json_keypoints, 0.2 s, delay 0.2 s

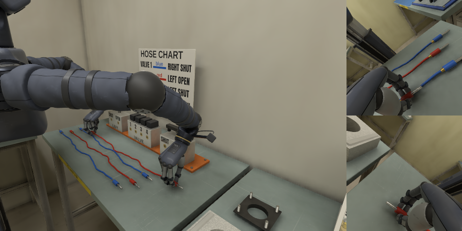R 469 -354 26, 0 0 -100, -98 -19 0, 8, tips 15 34 124, 24 58 125, 6 57 125, -10 43 56, -22 42 51. L 341 262 26, 0 1 -100, 98 22 0, 9, tips 15 -34 124, 23 -58 125, 6 -58 125, -10 -42 57, -22 -41 51. Base. Camera 126 -841 465, 54 78 -31, 82 -57 1
{"right": {"points": [468.2, -354.0, 146.2, 482.5, -351.0, 26.3, 454.8, -356.3, 26.2], "thumb": [14.6, 34.5, 124.2], "index": [23.8, 57.8, 125.1], "middle": [5.9, 57.4, 125.2], "ring": [-10.4, 43.2, 55.8], "little": [-22.0, 41.6, 50.5]}, "left": {"points": [340.8, 260.9, 146.4, 354.8, 264.7, 26.4, 326.9, 258.5, 26.4], "thumb": [15.2, -34.2, 123.7], "index": [23.3, -57.9, 125.2], "middle": [5.8, -57.6, 124.8], "ring": [-9.8, -41.7, 56.6], "little": [-21.7, -41.3, 51.3]}, "base": [0.0, 0.0, 0.000]}

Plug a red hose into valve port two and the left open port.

{"right": {"points": [461.2, -337.2, 222.7, 474.5, -332.3, 103.1, 455.3, -337.7, 102.4], "thumb": [16.1, 55.3, 116.3], "index": [22.2, 48.7, 121.9], "middle": [5.7, 46.5, 120.0], "ring": [-10.8, 42.7, 55.5], "little": [-21.6, 41.6, 50.4]}, "left": {"points": [339.0, 254.8, 222.8, 351.9, 257.1, 103.1, 332.1, 254.7, 102.6], "thumb": [17.2, -53.7, 116.2], "index": [21.5, -47.1, 121.1], "middle": [5.3, -47.9, 120.1], "ring": [-10.2, -43.2, 56.0], "little": [-21.6, -42.0, 50.5]}}
